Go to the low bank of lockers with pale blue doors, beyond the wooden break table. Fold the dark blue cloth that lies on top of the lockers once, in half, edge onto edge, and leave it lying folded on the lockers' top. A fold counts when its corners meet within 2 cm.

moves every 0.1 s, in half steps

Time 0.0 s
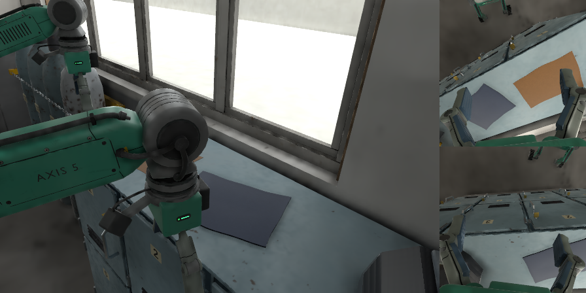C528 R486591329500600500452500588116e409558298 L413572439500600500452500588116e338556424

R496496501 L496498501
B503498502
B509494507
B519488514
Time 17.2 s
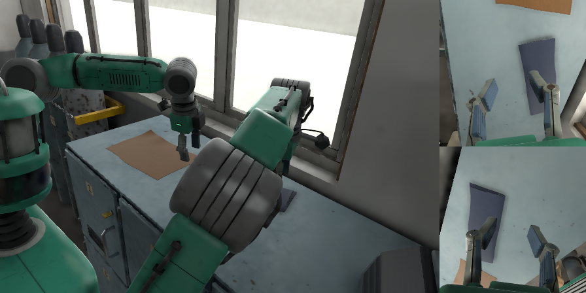C528 R539603406508598517458519411049e501552318 L482603434509598517541481589050e392554422

hold
hold
hold
hold
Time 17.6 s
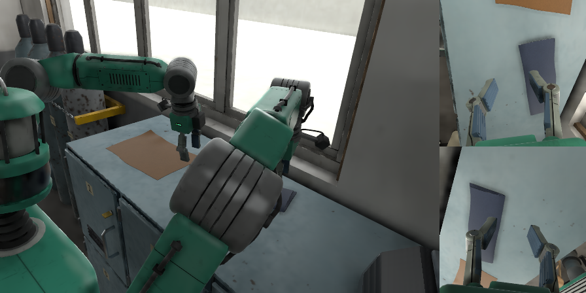C528 R539603406508598517458519411049e501552318 L482603434509598517541481589050e392554422

done
